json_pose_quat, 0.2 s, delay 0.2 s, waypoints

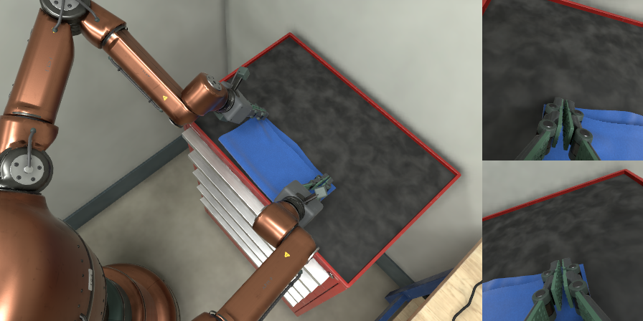R 732 363 194, 52 64 -56, 74 -67 -7, 4. L 553 563 197, 52 32 -79, 60 -79 7, 3. Camera 539 -53 1177, -3 43 -90, 100 7 0
{"right": {"position": [0.732, 0.363, 0.194], "rotation": [0.219, -0.814, -0.343, -0.414], "gripper": 0.004}, "left": {"position": [0.553, 0.563, 0.197], "rotation": [0.070, -0.893, -0.312, -0.318], "gripper": 0.003}}

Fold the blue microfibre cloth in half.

{"right": {"position": [0.733, 0.363, 0.195], "rotation": [0.220, -0.814, -0.342, -0.415], "gripper": 0.015}, "left": {"position": [0.551, 0.565, 0.197], "rotation": [0.069, -0.894, -0.313, -0.312], "gripper": 0.015}}
